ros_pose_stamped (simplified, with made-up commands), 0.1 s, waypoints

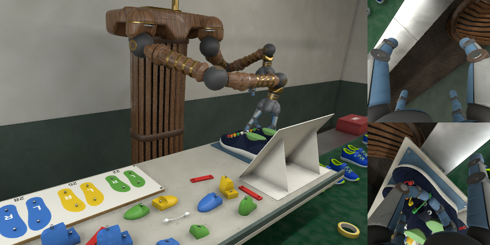R 524 257 89, -11 -21 -97, 99 -6 -10, 5, tips 0 -12 163, 129 0 171, 1 13 163, -119 0 176. L 267 605 220, 0 0 -100, 0 -100 0, 195, tips 0 110 179, 110 0 179, 0 -110 179, -110 0 179. Base. Camera 1336 -947 557, -74 60 -31, 62 79 4
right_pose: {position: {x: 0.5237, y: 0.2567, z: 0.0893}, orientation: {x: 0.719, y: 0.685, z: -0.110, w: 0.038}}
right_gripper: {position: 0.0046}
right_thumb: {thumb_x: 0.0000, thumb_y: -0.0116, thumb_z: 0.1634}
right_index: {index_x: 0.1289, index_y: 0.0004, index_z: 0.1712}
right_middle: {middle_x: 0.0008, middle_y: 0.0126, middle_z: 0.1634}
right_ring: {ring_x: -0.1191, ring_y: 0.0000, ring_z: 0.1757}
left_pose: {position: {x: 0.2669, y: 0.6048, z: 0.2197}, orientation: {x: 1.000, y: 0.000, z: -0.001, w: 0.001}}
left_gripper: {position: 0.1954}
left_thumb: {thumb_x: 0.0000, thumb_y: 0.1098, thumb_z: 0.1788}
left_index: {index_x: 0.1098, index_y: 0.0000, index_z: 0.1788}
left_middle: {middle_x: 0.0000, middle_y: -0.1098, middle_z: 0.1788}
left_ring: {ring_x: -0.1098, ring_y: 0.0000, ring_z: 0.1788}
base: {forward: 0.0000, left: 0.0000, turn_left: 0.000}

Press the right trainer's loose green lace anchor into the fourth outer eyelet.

right_pose: {position: {x: 0.5226, y: 0.2583, z: 0.1059}, orientation: {x: 0.700, y: 0.692, z: -0.117, w: 0.130}}
right_gripper: {position: 0.0000}
right_thumb: {thumb_x: 0.0000, thumb_y: -0.0060, thumb_z: 0.1586}
right_index: {index_x: 0.1298, index_y: 0.0004, index_z: 0.1704}
right_middle: {middle_x: 0.0004, middle_y: 0.0036, middle_z: 0.1569}
right_ring: {ring_x: -0.1159, ring_y: 0.0000, ring_z: 0.1764}
left_pose: {position: {x: 0.2669, y: 0.6046, z: 0.2198}, orientation: {x: 1.000, y: 0.000, z: -0.001, w: 0.000}}
base: {forward: 0.0003, left: 0.0000, turn_left: 0.000}
